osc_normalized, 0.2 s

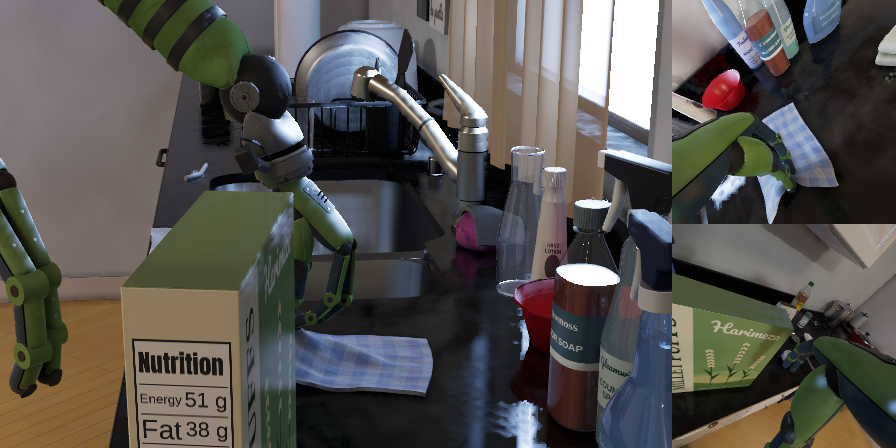R 571 3 1168, 0 0 -100, 100 0 0, 118, tips 15 -28 141, 23 110 144, 6 110 144. L 355 538 976, -24 -16 -96, -81 -50 29, 3, tips 14 -33 146, 23 -49 143, 6 -53 144. Camera 1127 -334 1408, -61 75 -27, 78 63 0

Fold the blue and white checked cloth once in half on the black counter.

[0.000, 0.000, 0.000, 0.000, 0.000, 0.000, -1.00, 0.000, 0.000, 0.000, 0.000, 0.000, 0.000, 0.000, 0.000, 0.000, -0.063, -0.098, 0.089, -0.019, 0.027, 0.124, 1.00, 0.000, 0.000, 0.000, 0.000, 0.000, 0.000, 0.000, 0.000, 0.000]
